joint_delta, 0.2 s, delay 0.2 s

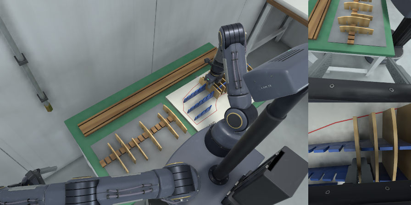R joints 4 40 -48 111 32 28 -61, 341 -441 70, 1 0 -100, -11 -99 0, 5. L joints 55 49 8 48 10 109 -142, 395 510 211, -9 -76 -64, -99 11 0, 110. Torso joints 507. Base. Camera -22 465 1191, 37 -42 -83, -69 -72 5

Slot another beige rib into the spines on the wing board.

R518514518495508490494495 B500500500
